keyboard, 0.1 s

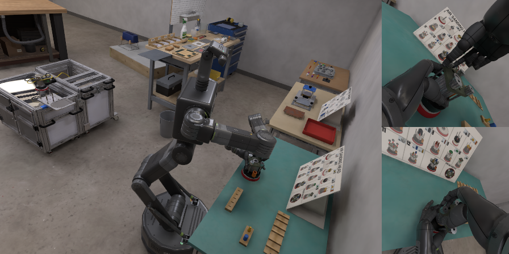R 542 895 1091, 0 100 0, 59 1 -81, 28, tips 15 26 124, 23 68 125, 6 69 125, -9 40 65, -22 39 59. L 517 945 1060, 13 9 -99, -99 -1 -13, 69, tips -7 -1 122, 29 -90 128, 1 -80 132, -13 -118 118, -31 -109 99. Base. Camera 1840, 8 56 82, 99 -14 0

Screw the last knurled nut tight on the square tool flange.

R> z2 ring -1 0 1 L> z7 thumb 6 5 0 index -2 -6 -1 middle 1 -1 -2 ring 1 3 2 little 1 1 1
